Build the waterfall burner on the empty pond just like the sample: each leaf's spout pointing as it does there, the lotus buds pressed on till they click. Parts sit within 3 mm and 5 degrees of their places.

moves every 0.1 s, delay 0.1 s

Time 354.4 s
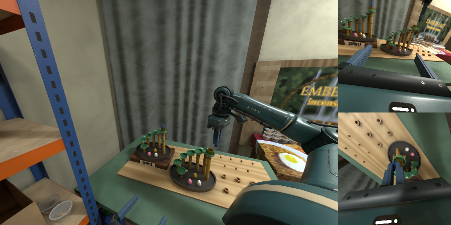C518 R550570360500600500425500434007e602543314 L483602316554493584584499446110e409612209 E462518

R495509501
R499508499
R500506500
R500505500
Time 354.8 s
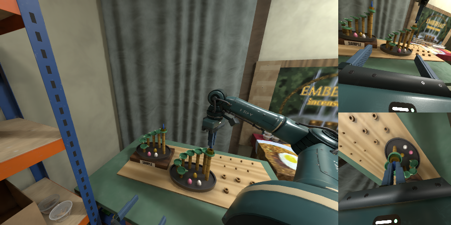C518 R547574361500600500425501434007e601544315 L483602316554493584584499446110e409612209 E462518

hold
R500501500
hold
hold
R500502500
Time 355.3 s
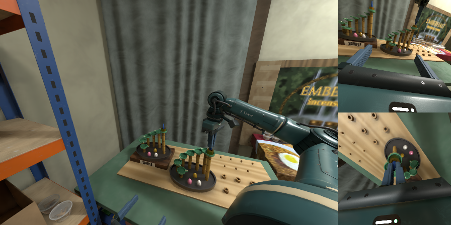C518 R547575361500600501425500434007e601544315 L483602316554493584584499446110e409612209 E462518

R500503500
R501503500
R501503500
R500503500
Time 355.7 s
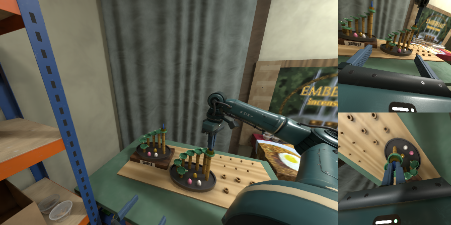C518 R547576361500600500425500434007e602544315 L483602316554493584584499446110e409612209 E462518

R499503500
R500503500
R500502500
hold
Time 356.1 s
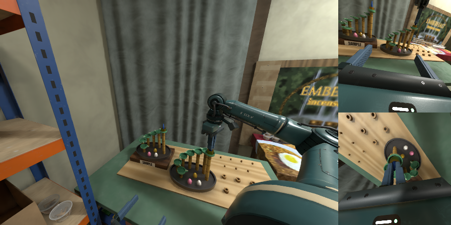C518 R547578361500600501425500434007e602544314 L483602316554493584584499446110e409612209 E462518

hold
R499501500
hold
hold
R500501500
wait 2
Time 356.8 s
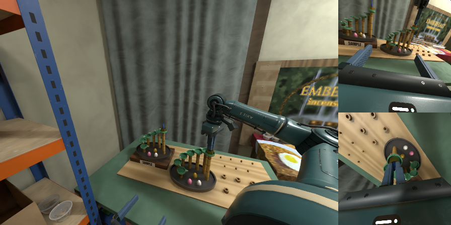C518 R547578361500600501425500434007e602544314 L483602316554493584584499446110e409612209 E462518

R500501500500500500523
hold
hold
hold
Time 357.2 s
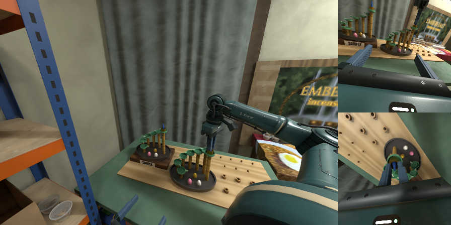C518 R547578361500600501425500434022e602544314 L483602316554493584584499446110e409612209 E462518

R500499500500500500505
R500495500
R500490500500500500507
R500487500
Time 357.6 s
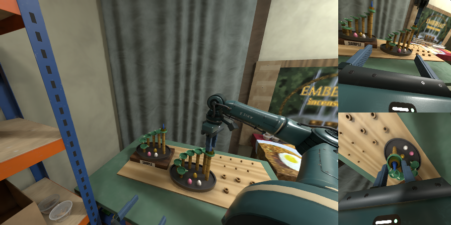C518 R547578361500600501425501434035e602544314 L483602316554493584584499446110e409612209 E462518

R500485500500500500511
R501482498
R504480495500500500511
R514485489
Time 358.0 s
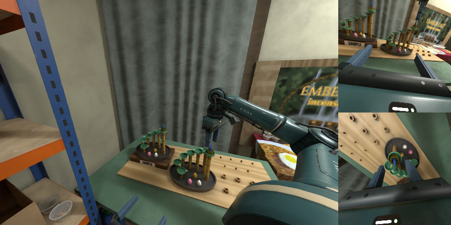C518 R547571361500600501425500434053e600545316 L483602316554493584584499446110e409612209 E462518

R525492483500500500507
R532497478
R534500477500500500507
R534500477e518469450
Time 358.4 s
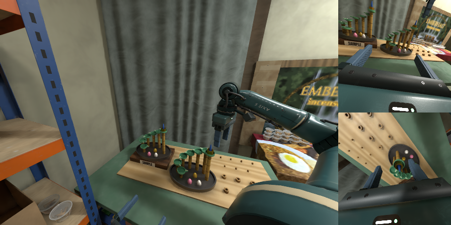C518 R556566354500600501425501434069e607538305 L483602316554493584584499446110e409612209 E462518

R535499477499500500507e514472450
R534498477
R534499477500500500507e507488456
R535500478e505491457
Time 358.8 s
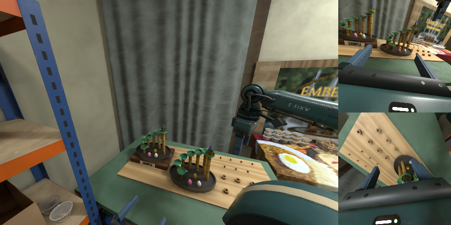C518 R571567344500600500425500434083e614528284 L483603316554493584584499446110e409612209 E462518

R533501480e503497463
R520502488
hold
hold
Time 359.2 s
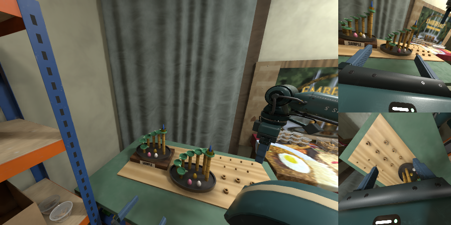C518 R584568336500600501425500434090e615526269 L483603316554493584584499446110e409612209 E462518

hold
hold
hold
hold
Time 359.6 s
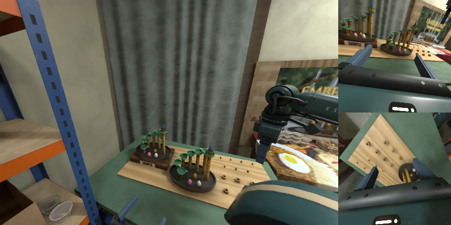C518 R584568336500600501425500434090e616526269 L483603316554493584584499446110e409612209 E462518

hold
hold
hold
hold
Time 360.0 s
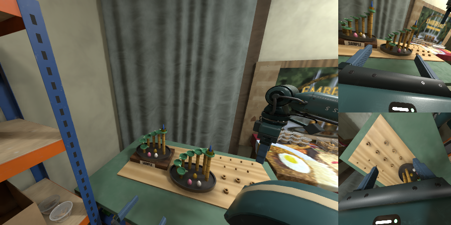C518 R584568336500600501425500434090e616526269 L483603316554493584584499446110e409612209 E462518

hold
hold
hold
hold
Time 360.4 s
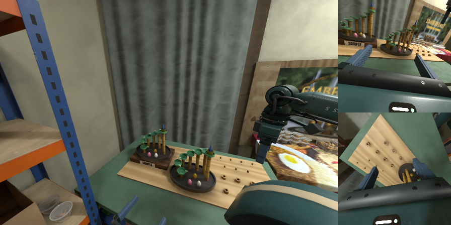C518 R584568336500600501425500434090e616526269 L483603316554493584584499446110e409612209 E462518

done
